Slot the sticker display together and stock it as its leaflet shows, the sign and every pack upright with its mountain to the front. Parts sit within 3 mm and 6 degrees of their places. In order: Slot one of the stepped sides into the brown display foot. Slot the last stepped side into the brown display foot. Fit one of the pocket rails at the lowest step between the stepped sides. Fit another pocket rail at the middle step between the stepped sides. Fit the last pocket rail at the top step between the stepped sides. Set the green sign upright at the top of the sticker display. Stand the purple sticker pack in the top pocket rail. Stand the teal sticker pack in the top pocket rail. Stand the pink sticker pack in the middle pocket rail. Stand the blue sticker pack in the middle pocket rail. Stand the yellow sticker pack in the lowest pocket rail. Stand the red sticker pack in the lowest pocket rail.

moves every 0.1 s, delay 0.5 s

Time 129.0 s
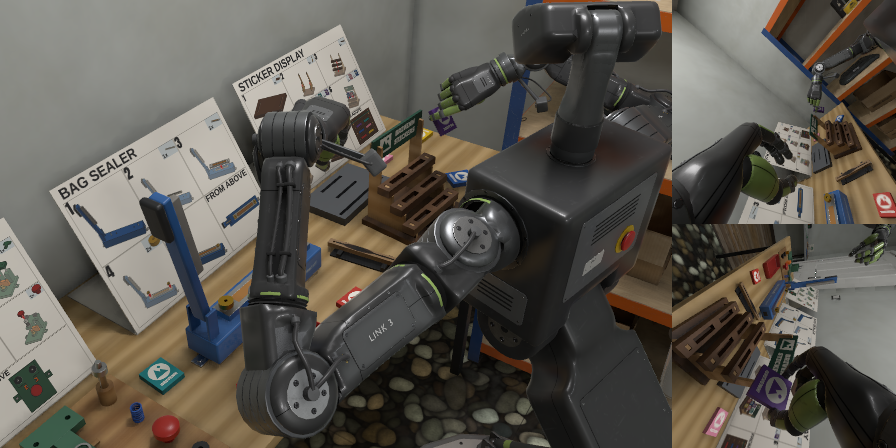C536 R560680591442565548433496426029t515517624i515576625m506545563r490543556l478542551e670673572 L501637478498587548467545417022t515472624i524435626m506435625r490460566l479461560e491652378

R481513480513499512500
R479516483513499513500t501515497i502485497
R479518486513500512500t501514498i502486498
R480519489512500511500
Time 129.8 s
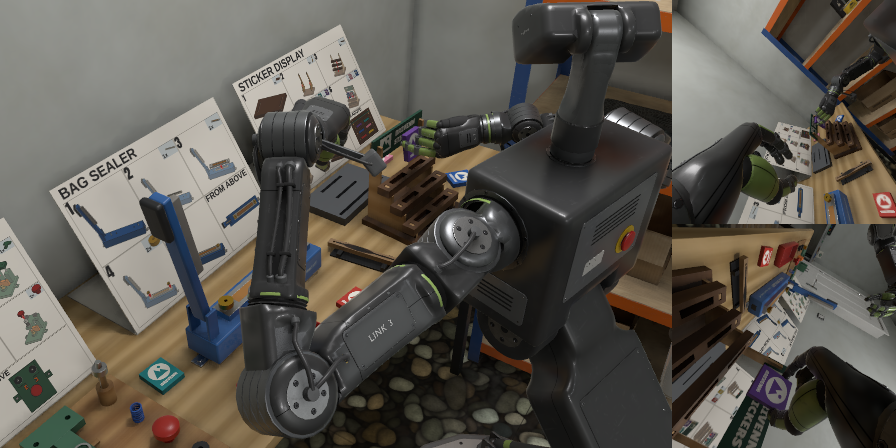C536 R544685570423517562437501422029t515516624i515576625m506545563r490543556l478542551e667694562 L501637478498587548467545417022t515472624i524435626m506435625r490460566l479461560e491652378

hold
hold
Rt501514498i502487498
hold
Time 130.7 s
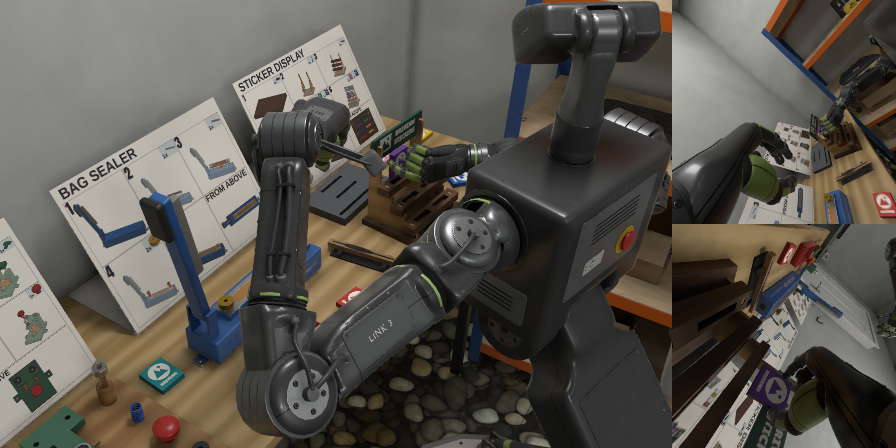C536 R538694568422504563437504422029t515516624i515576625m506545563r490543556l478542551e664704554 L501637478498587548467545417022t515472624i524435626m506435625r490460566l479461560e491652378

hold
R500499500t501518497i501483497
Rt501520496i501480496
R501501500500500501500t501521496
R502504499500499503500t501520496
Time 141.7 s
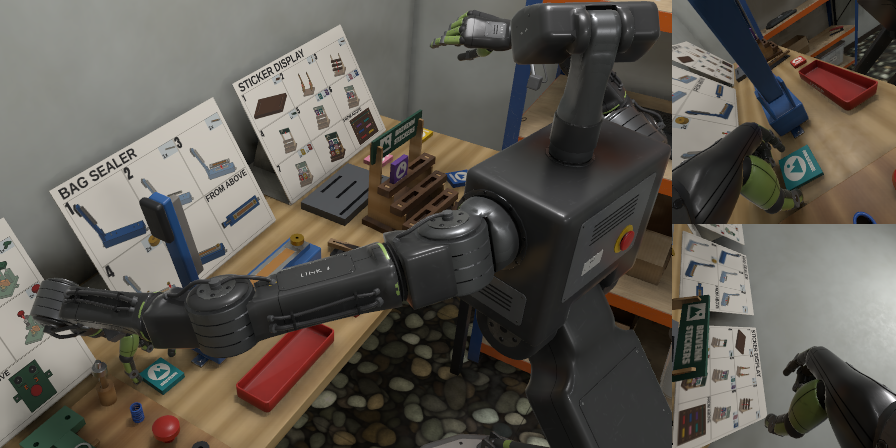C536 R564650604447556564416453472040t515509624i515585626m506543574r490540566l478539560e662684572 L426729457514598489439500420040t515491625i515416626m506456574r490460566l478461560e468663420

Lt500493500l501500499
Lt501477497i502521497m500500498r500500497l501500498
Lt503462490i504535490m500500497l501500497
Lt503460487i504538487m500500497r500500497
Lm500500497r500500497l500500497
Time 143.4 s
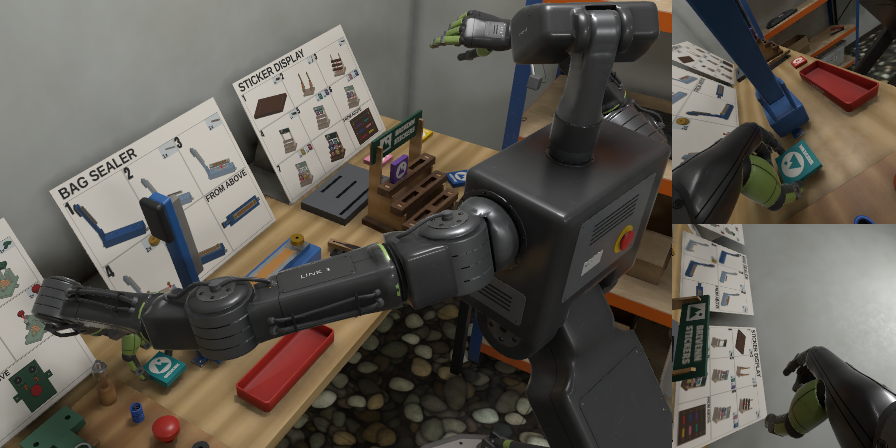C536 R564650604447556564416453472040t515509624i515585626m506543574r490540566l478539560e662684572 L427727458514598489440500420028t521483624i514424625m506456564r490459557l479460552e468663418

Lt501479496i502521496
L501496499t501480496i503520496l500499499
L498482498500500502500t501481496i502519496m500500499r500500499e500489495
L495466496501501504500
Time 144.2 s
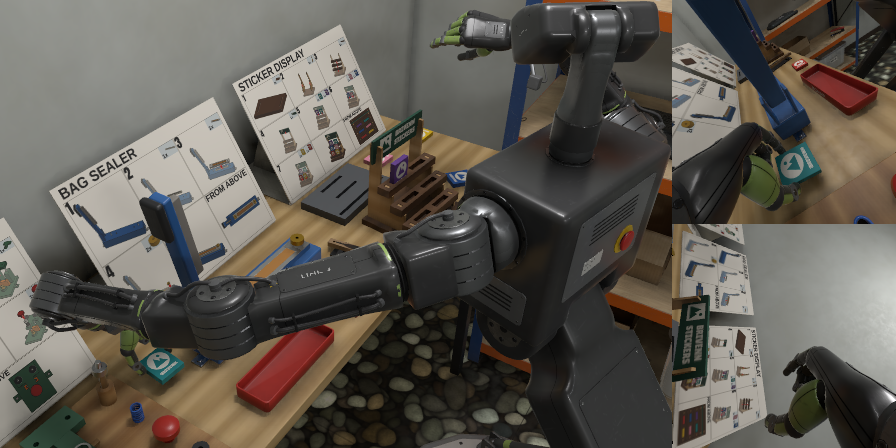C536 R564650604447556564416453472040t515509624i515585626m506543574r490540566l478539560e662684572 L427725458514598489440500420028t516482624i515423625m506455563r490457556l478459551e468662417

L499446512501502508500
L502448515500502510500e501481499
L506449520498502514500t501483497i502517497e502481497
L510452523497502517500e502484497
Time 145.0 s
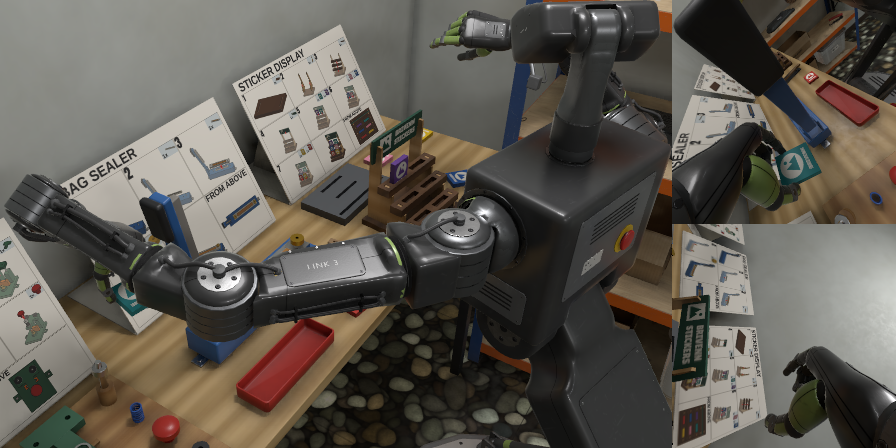C536 R564650604447556564416453472040t515509624i515585626m506543574r490540566l478539560e662684572 L421684461494600494438491422028t515483624i515423625m506455563r490457556l478458551e469647412

L528467537497501519500
L532470537498501519500
L536474535498501518500e500482520
L540476535497500518500e501479525
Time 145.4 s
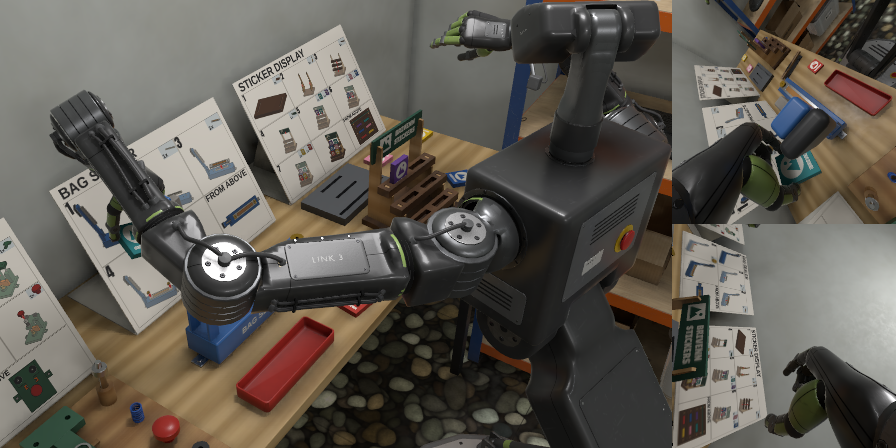C536 R564650604447556564416453472040t515509624i515585626m506543574r490540566l478539560e662684572 L425664472467594489440470426028t516483624i515423625m506455563r490457556l478458551e469640412

L542479534497499518500e502478530
L543483532498500517500
L543487530504502513500
L543489527510505508500
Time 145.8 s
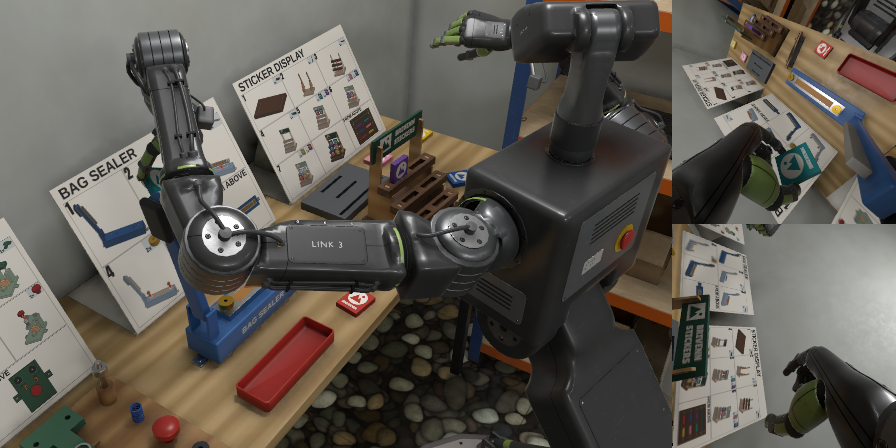C536 R564650604447556564416453472040t515509624i515585626m506543574r490540566l478539560e662684572 L436649488442580486450451428028t516483624i515423625m506455563r490457556l478458551e469634419

L541493523514507505500
L538496520516509502500
L537499518517509500500e499501500
L538501519517509500500e499501501
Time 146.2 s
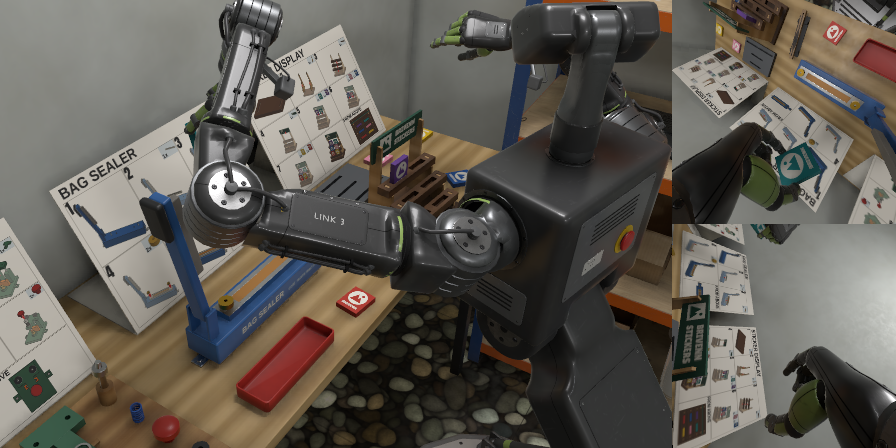C536 R564650604447556564416453472040t515509624i515585626m506543574r490540566l478539560e662684572 L453640504422561483465437431028t516483624i515423625m506455563r490457556l478458551e469625431

L540504521517509500500e499503506
L542507523517509500500e499505512
L544510526517508500500e500504520
L545513528516508500500
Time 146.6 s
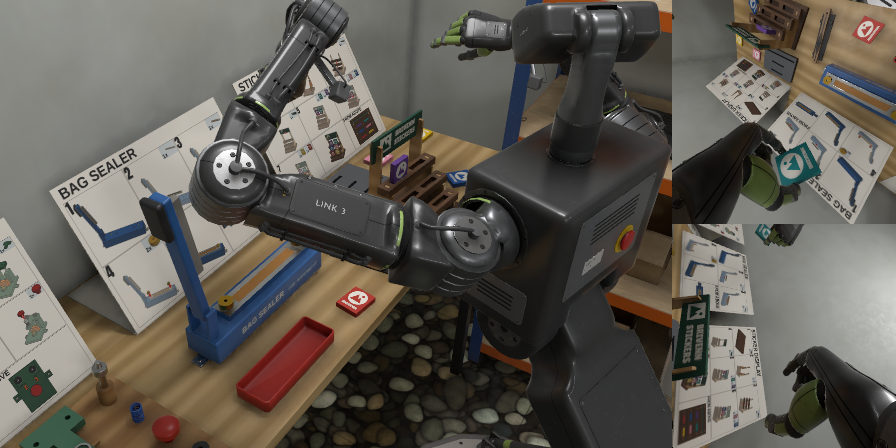C536 R564650604447556564416453472040t515509624i515585626m506543574r490540566l478539560e662684572 L470636516416555502464447423028t516483624i515423625m506455563r490457556l478458551e470623437

L544516528514507500500
L543518528513506500500
L540520528512506501500
L538522528511505501500
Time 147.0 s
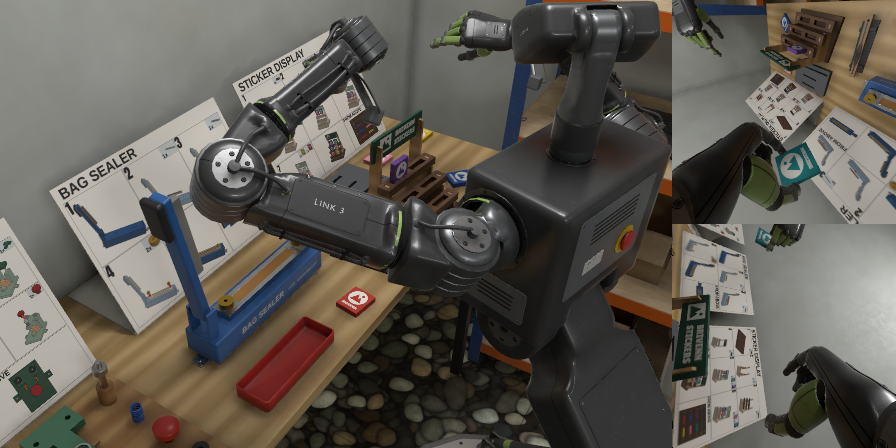C536 R564650604447556564416453472040t515509624i515585626m506543574r490540566l478539560e662684572 L488638526418551526454468417028t516483624i515423625m506455563r490457556l478458551e470623440

L536524528510504501500
L535526527509503501500e519515546
L534529528507503502500
L533530529506503502500t500483497i502518497
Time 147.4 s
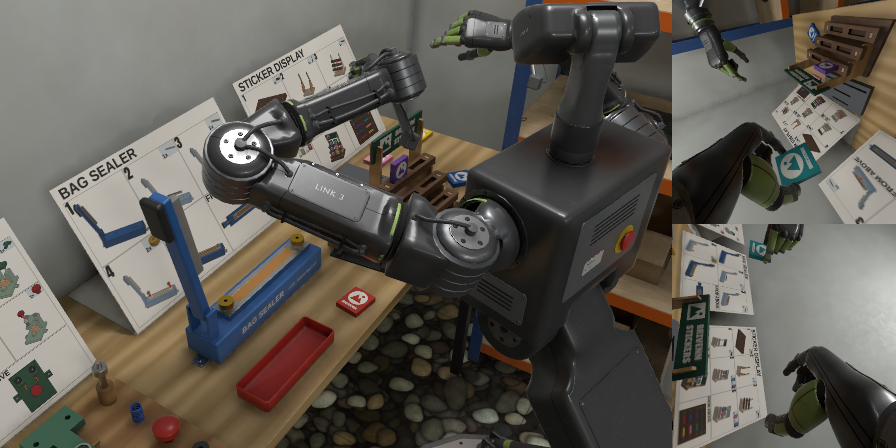C536 R564650604447556564416453472040t515509624i515585626m506543574r490540566l478539560e662684572 L507645540422543545445486417028t516483624i515423625m506455563r490457556l478458551e471626455

L532533530505502502500
L531533529505502502500
L529534527504502502500e529522531
L527536526502502503500e529530527
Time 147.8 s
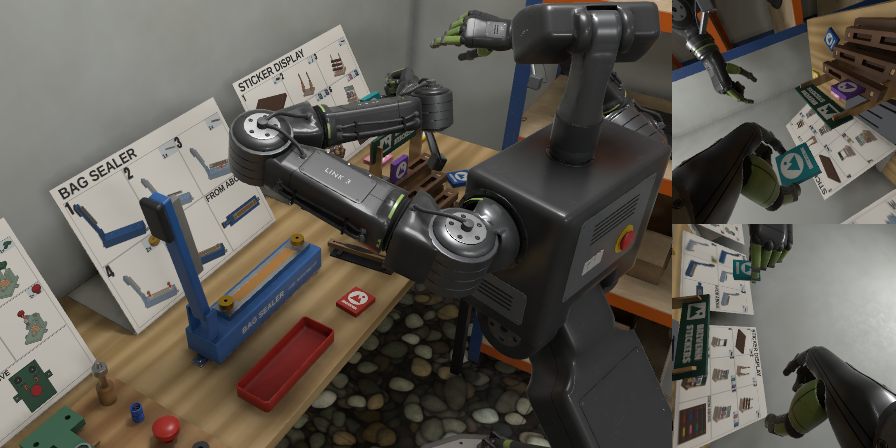C536 R564650604447556564416453472040t515509624i515585626m506543574r490540566l478539560e662684572 L524655554424534555441497420028t516483624i515423625m506455563r490457556l478458551e478632476

L525537526501501503500i501517497e526548520
L522538524501501502500e525558513
L513533515e517550503
L504526506500501501500e509537497
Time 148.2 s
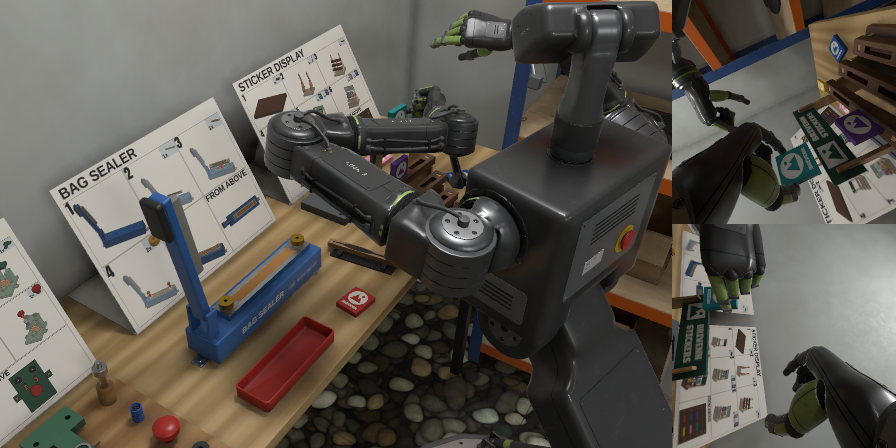C536 R564650604447556564416453472040t515509624i515585626m506543574r490540566l478539560e662684572 L538670568425528560438501421028t515483624i516423625m506455563r490457556l478458551e489643493

L499514501e504520497
hold
L499499499t501484497i501516497
hold
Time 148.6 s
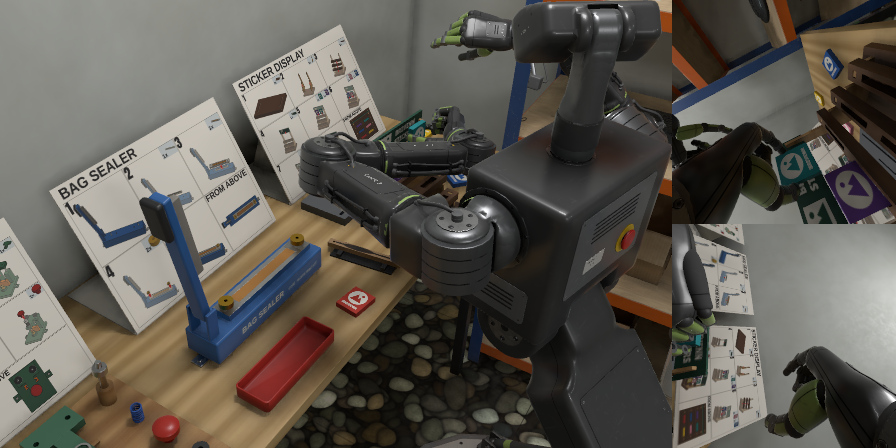C536 R564650604447556564416453472040t515509624i515585626m506543574r490540566l478539560e662684572 L550686579425524561437501422028t515482624i515423625m506455563r490457556l478458551e501661503

hold
hold
hold
hold
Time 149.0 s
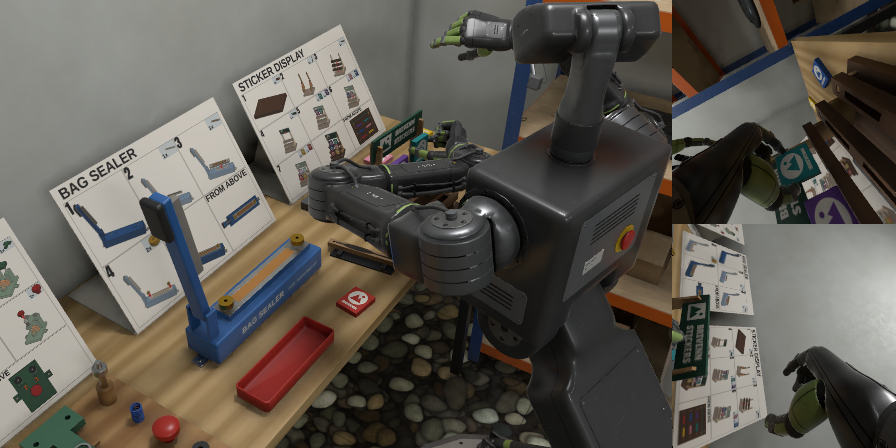C536 R564650604447556564417453472040t515509624i515585626m506543574r490540566l478539560e662684572 L551693581425523562437500423028t515482624i515423625m506455563r490457556l478458551e503671502

hold
L499499498
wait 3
L499501499501500501500
L499504499e502510497
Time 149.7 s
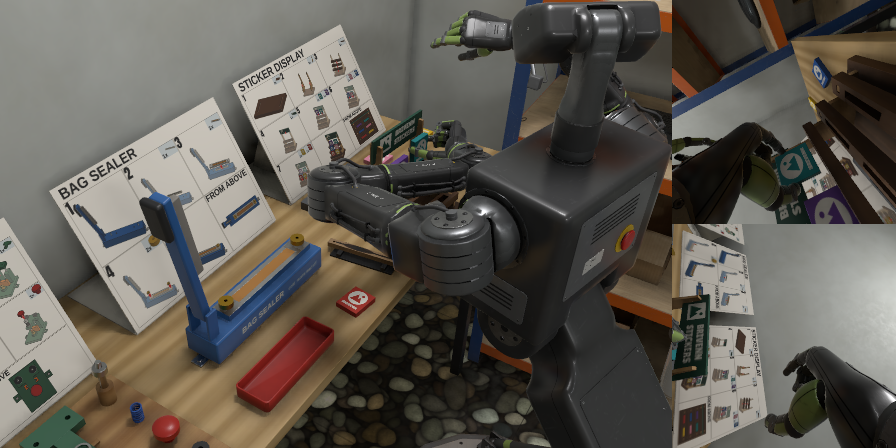C536 R564650604447556564417453472040t515509624i515585626m506543574r490540566l478539560e662684572 L551693582425523562436500423028t515483624i515423625m506455563r490457556l478458551e503671501

hold
L499500498501500500500
hold
hold
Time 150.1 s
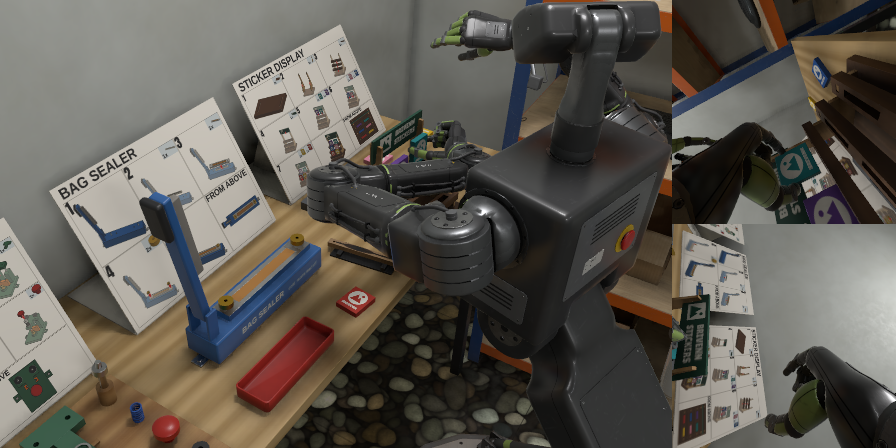C536 R564650604447556564417453472040t515509624i515585626m506543574r490540566l478539560e662684572 L551694581425523562436500423028t515483624i515423625m506455563r490457556l478458551e503671501

hold
L501499499e502505500
L501500499e503509499
hold
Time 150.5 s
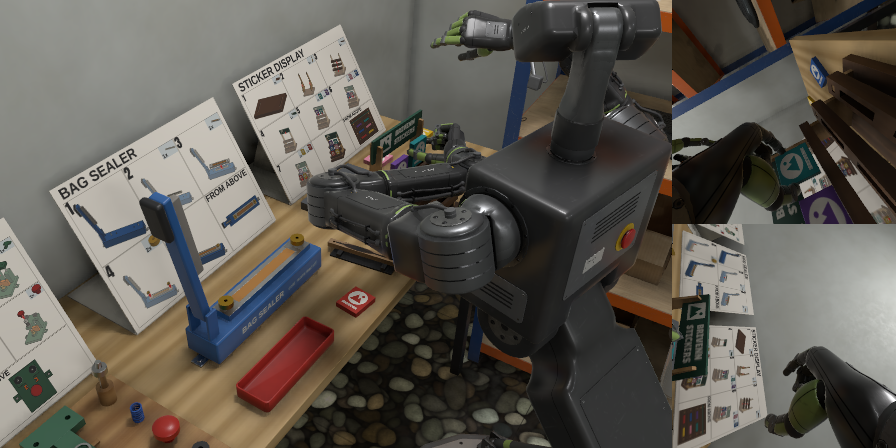C536 R564650604447556564417453472040t515509624i515585626m506543574r490540566l478539560e662684572 L550695581425522562436501423028t515483624i515423625m506455563r490457556l478458551e503674500

L500499499
hold
hold
hold
L501501498e502505499
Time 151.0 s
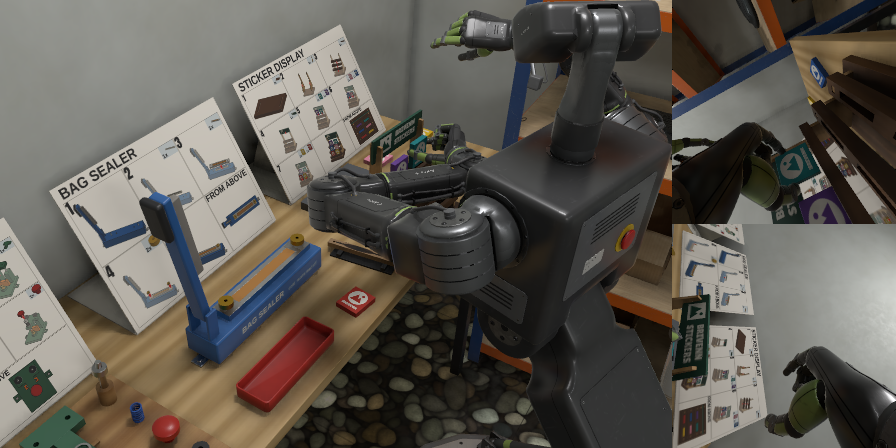C536 R564650604447556564417453472040t515509624i515585626m506543574r490540566l478539560e662684572 L551695581425522562436501423028t515483624i515423625m506455563r490457556l478458551e503676500

L501502498e503510497
L500503499t501485498i502515498e503512497
L500503499e503511497
hold
hold
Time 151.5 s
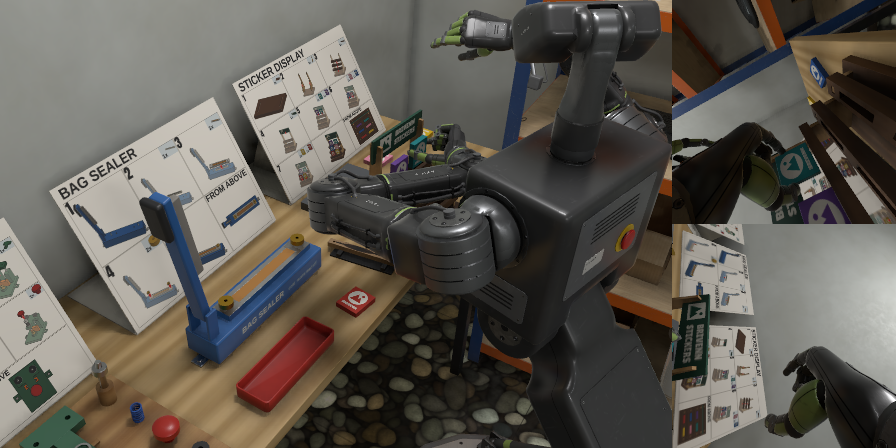C536 R564650604447556564416453472040t515509624i515585626m506543574r490540566l478539560e662684572 L551695582425522562436501423028t515483624i515423625m506455563r490457556l478458551e503676500

hold
Lt501486497
hold
Li502514498
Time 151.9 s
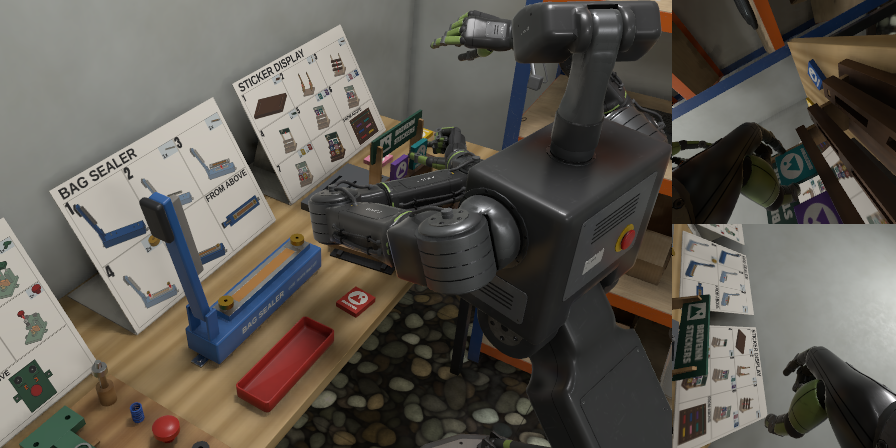C536 R564650604447556564417453472040t515509624i515585626m506543574r490540566l478539560e662684572 L551697582425522562436501423028t515483625i515423625m506455563r490457556l478458551e504681498

Lt501485497i502516497
Lt501483497i502518497
L500500498t501481497i501520496
L500504498501500499500
L499507499500501498500i502519496e501512495
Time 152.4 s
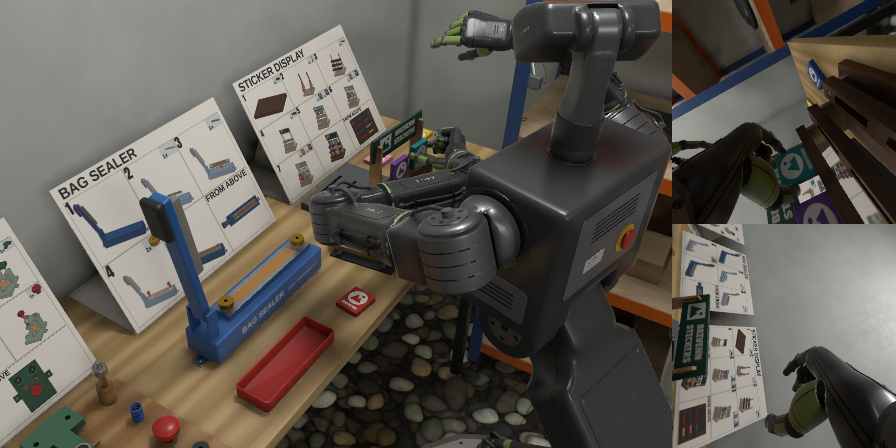C536 R564650604447556564417453472040t515509624i515585626m506543574r490540566l478539560e662684572 L551697582425522562436501423028t515483624i515423626m506455563r490457556l478458551e504681498

L499505499t501482497i502517497
L499501498500500500500t501484497i502516497
Li502515497
Lt502485498i502514498
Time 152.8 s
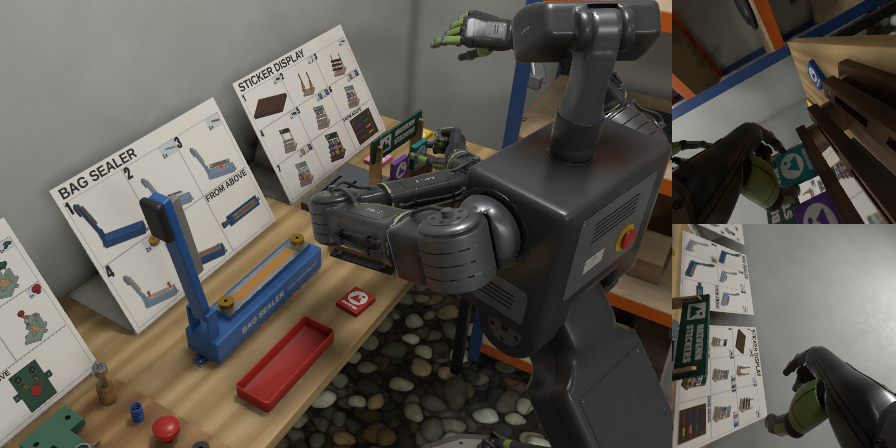C536 R564650604447556564417453472040t515509624i515585626m506543574r490540566l478539560e662684572 L551697582425522562436501423028t515483624i515423625m506455563r490457556l478458551e504681498

Rt500497500i500502500 Lt501489499i501511499
L500500499t500496500i500504500
Rt500498500i500502500 Lt500501500i500499500
Lt500503500i500498500
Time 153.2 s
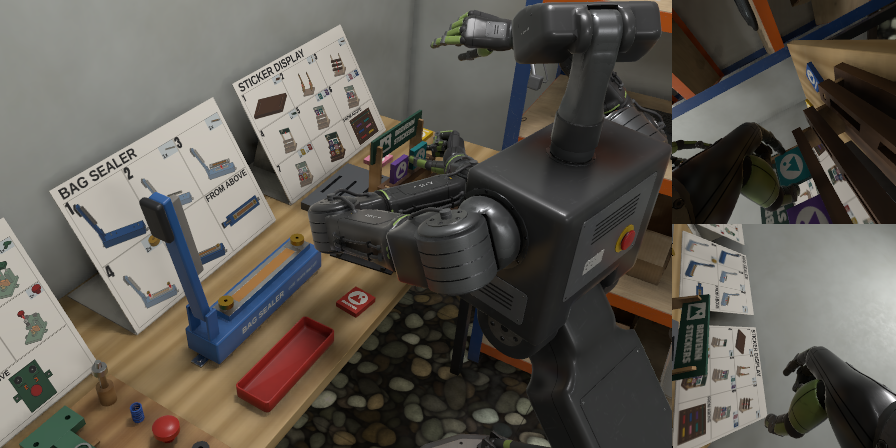C536 R564650604447556564417453472040t515509624i515585626m506543574r490540566l478539560e662684572 L551699581426523563436502423028t514483624i515423625m506455563r490457556l478458551e504684497

Lt501505500i501496500
Lt501509500i501492500m500501505r500502503l501502502
Lt501506500i501495500m500501506r500502506l500501503
Lm500500506r500501504l501502506
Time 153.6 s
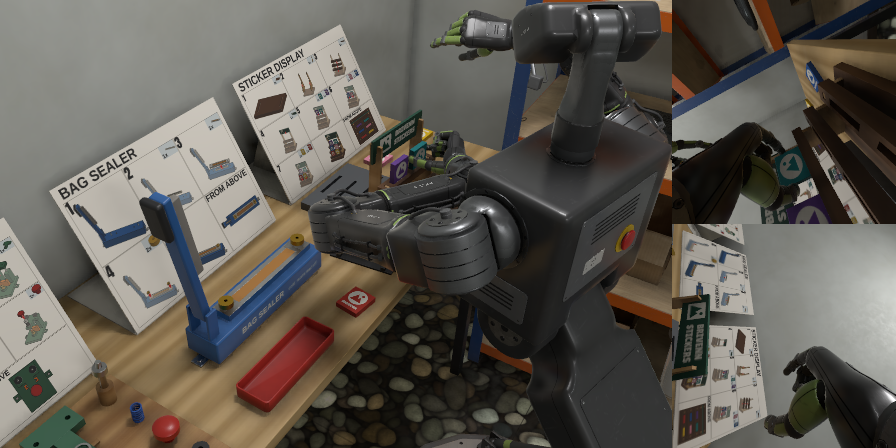C536 R564650604447556564417453472043t515507624i515586626m506543574r490540566l478539560e662684572 L551699582425523563436502423029t514483625i514422626m506455563r490457556l478458551e504684497

R500498498500501500500 L502497497m500500506r500500502l500501503
R499498500496502500500 L508488492m500500505r500500502l501502503e507508499
R498498502491504499500 L513478485l501501503e509510500
R494504505487506498500 L503471478500498498500m500500502r500500502e501502499
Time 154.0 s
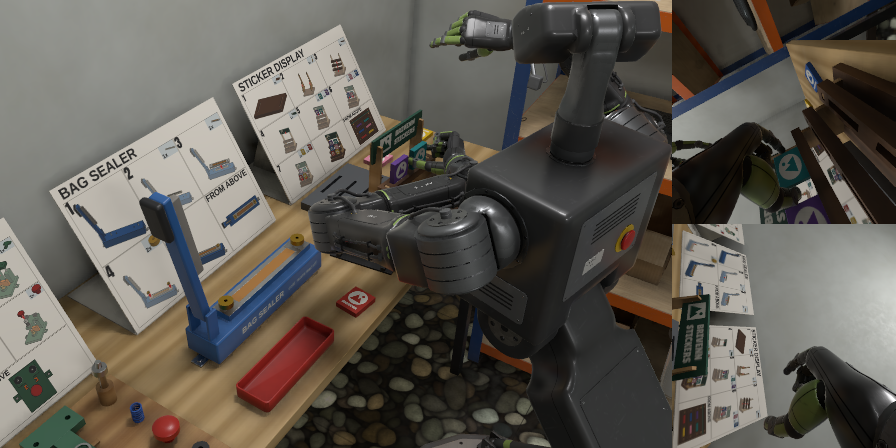C536 R564650604447556564417453472044t515506624i515587626m506543574r490540566l478539560e662684572 L551700582425523563436502423037t514489625i515417626m506456564r490458557l478459551e504684497

R491512508485506497500 L487469474500495496500t500499500r500500502e489492497
R487520511483507497500 L472468472500493491500r500500502e480487493
R485527513483507497500 L465471471499491486500r500500502l500500501e477492488
R483532515484507497500 L461475471499491483500e477498483
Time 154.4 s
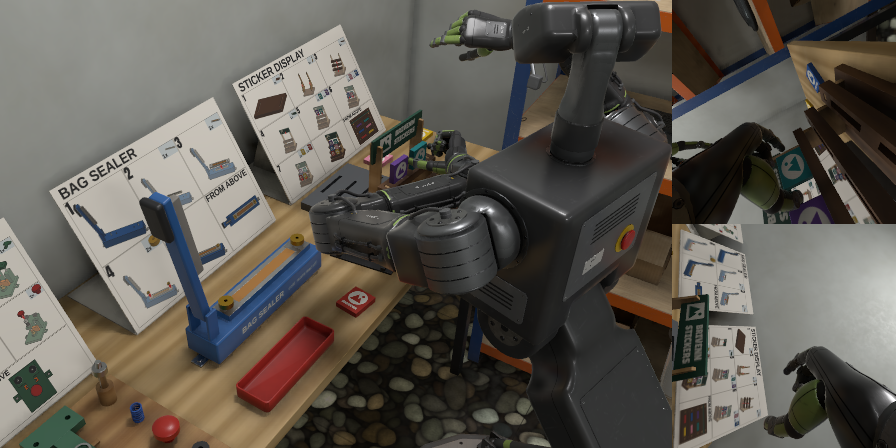C536 R564650605448558563416452474044t515506624i515587626m506543574r490540566l478539560e662684572 L552698580425523563436502423041t515492625i515415626m506456572r490459562l478461556e505685496

R483535517484507496500 L461479471499491483500r500501501
R483537519484508496500 L461483472498492483500
R483538520484508496500 L462486472498493482500
R481541520484508496500 L463488470498493482500
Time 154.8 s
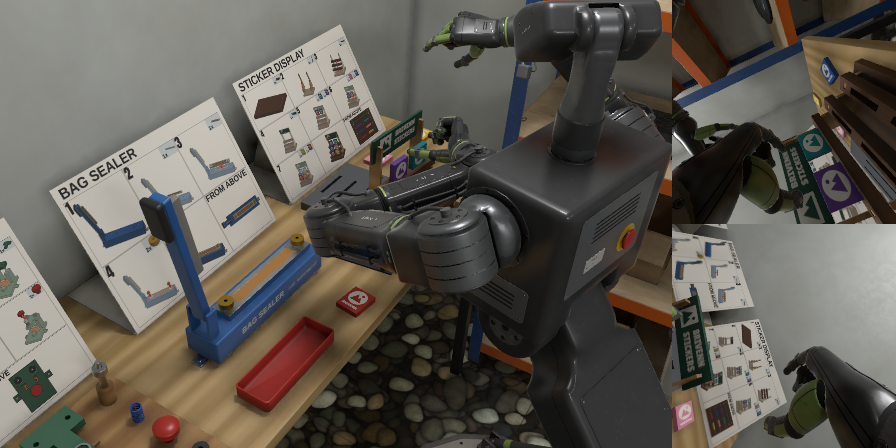C536 R561656608456573553413452493044t515506624i515587626m506543574r490540566l478539560e657682576 L548685570424528558441506420041t515492625i515415626m506456574r490459564l479461559e501684494

R480541520484508496500 L464490469498493482500
R480539520485507496500 L463492469498494482500e480504463
R481537520485508496500 L461494469498494482500e480503458
R481536519485508496500 L461497468498494482500e482504455
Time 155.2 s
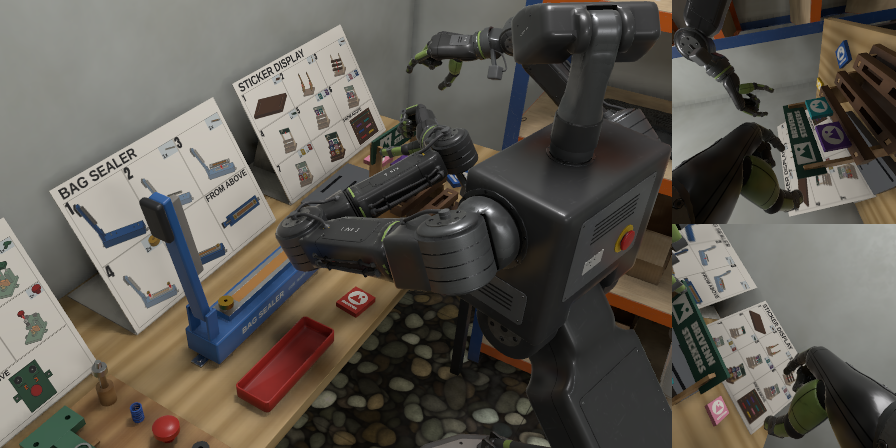C536 R554672616465586537411458515044t515506624i515587626m506543574r490540566l478539560e648686577 L531677558427549548454518413041t515491625i515415626m506456574r490460566l479461560e491684485

R482535518485508496500 L462500467498495482500
R484532517485509496500 L461502467498495482500
R485529515485509496500 L460504467498494482500
R487527512486508496500 L460509466499493483500
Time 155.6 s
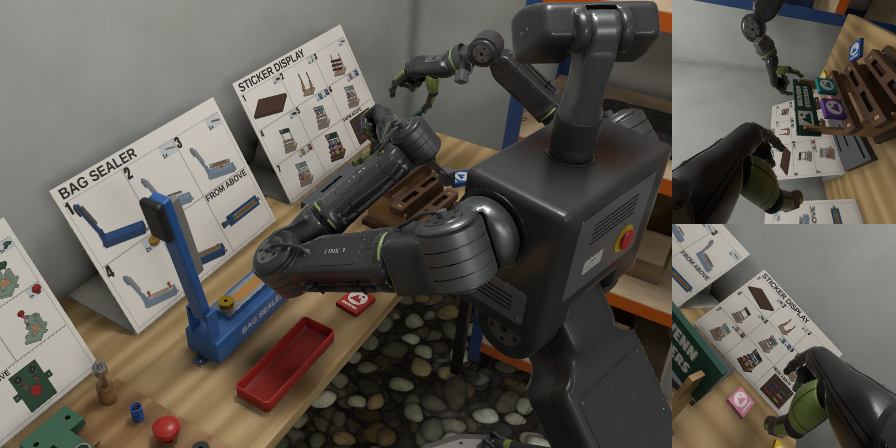C536 R545691625474595517411470534044t515506624i515587626m506543574r490540566l478539560e636690578 L516674545440569540468526409041t515491625i515415626m506456574r490460566l479461560e482687471

R490526509487507497500 L461513464500492484500e508511442
R494523504492505498500 L464516464504490488500e518517441
R498521500 L468519465507488492500e525516439
R501513498500501500500 L471522468509487494500e532516443
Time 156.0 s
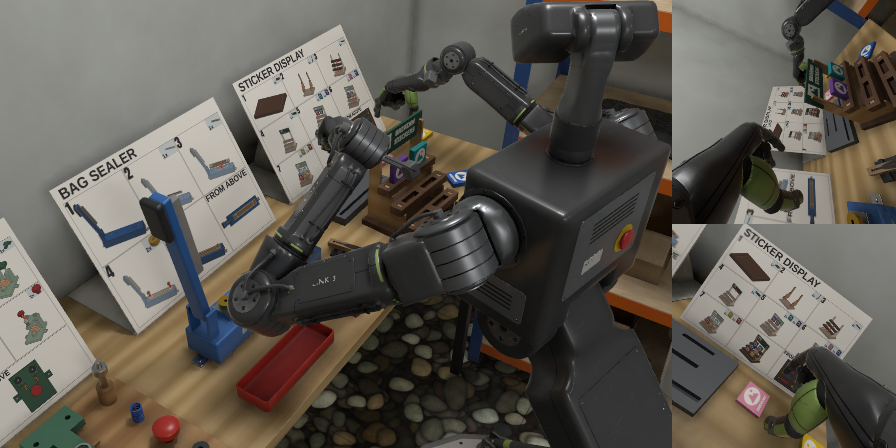C536 R538707632481598496415486550044t515506624i515587626m506543574r490540566l478539560e623689579 L499674530458584534484530406041t515491625i515415626m506456574r490460566l479461560e476689449

L471526471509487494500e538520453
R501499500 L474525476506490496500e535519467
L479522482503493499500e527513480
L487514490502496500500
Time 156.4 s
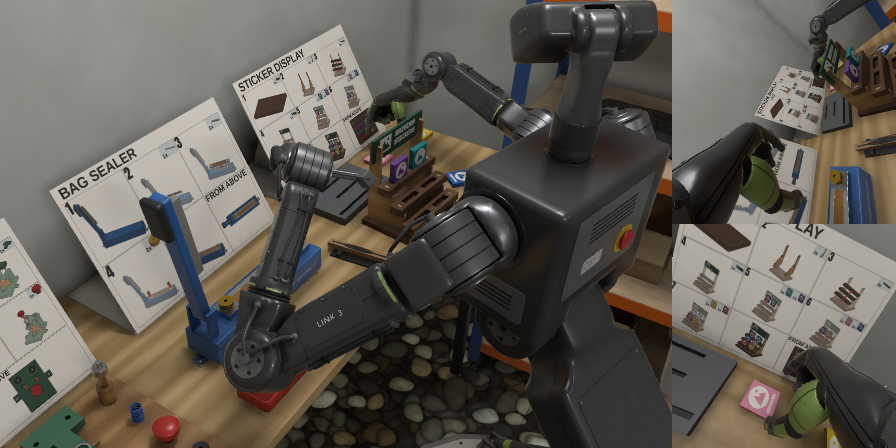C536 R533719636485597479420501560044t515506624i515587626m506543574r490540566l478539560e612686579 L483680515475592532503533406041t515491625i515415626m506456574r490460566l479461560e479693422

hold
L501500499
hold
hold
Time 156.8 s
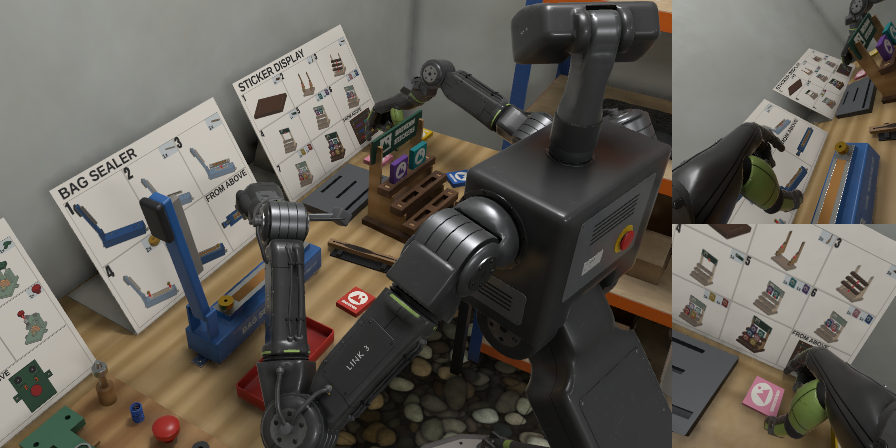C536 R533722635485597479420501561044t515506624i515587626m506543574r490540566l478539560e611688578 L471691503477589539522544413041t515491625i515415626m506456574r490460566l479461560e494701401

hold
hold
L502499500
hold
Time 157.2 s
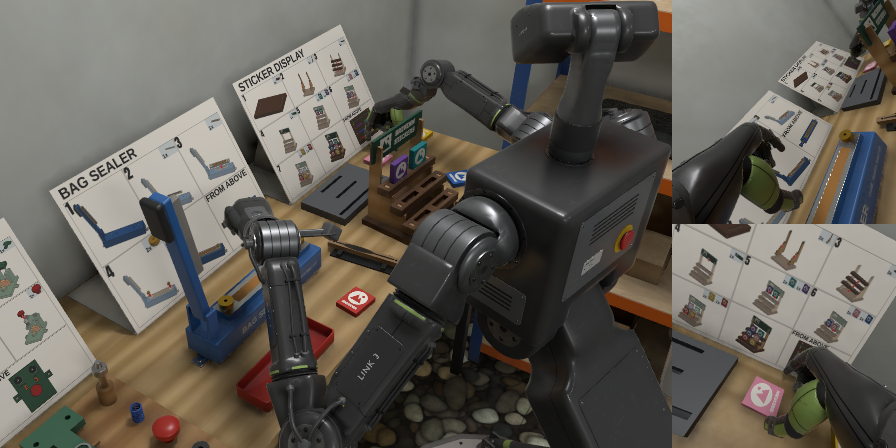C536 R533722635485597479420501561044t515506624i515587626m506543574r490540566l478539560e611688578 L467694501476589540525545414041t515491625i515415626m506456574r490460566l479461560e498703398

hold
R502508499501500501500
R503517498
R502520498 L501500500
R501517499
R500511499
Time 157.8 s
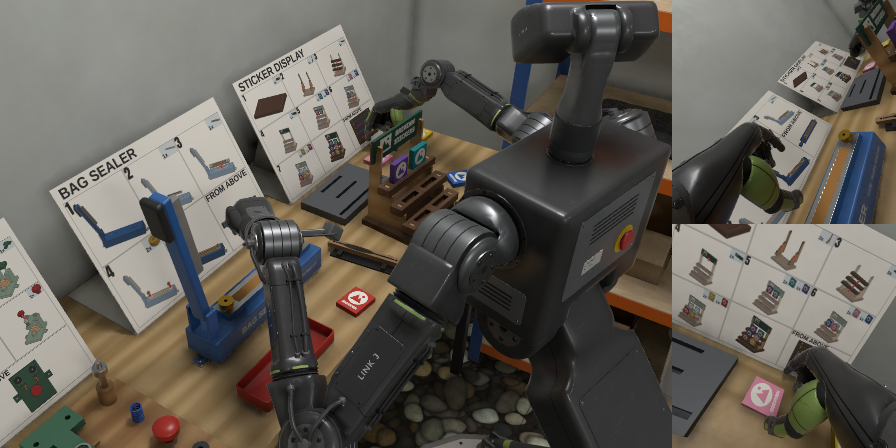C536 R533722635485597479420501561044t515506624i515587626m506543574r490540566l478539560e611688578 L467694501476589540525545414041t515491625i515415626m506456574r490460566l479461560e498703399

hold
hold
Rt500506500i500495500
Rt500512500i500489500
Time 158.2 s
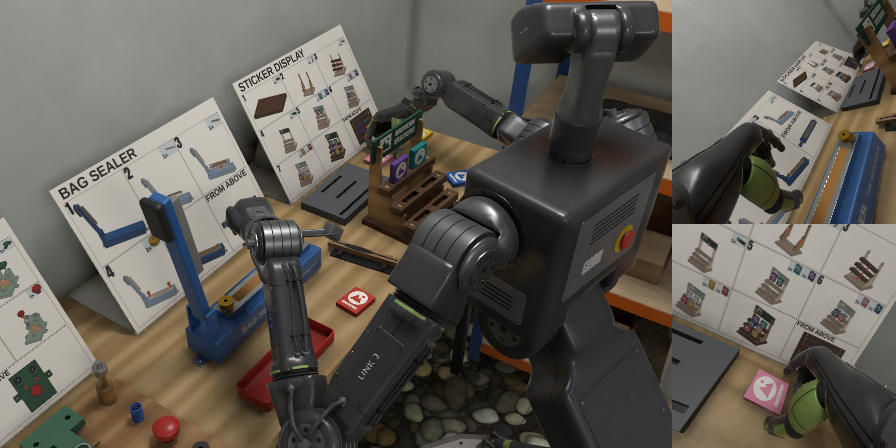C536 R533729635484597480420500561044t515506624i515587626m506543574r490540566l478539560e612691577 L467695501476589540525545414041t515491625i515415626m506456574r490460566l479461560e498703399

Ri500489500
Rt500510500i500495500
Rt500502500i500497500
Rt501512498i502485497m500500499r500500498l500500499
Rt502527494i504471492m500500497r500500497l501500497
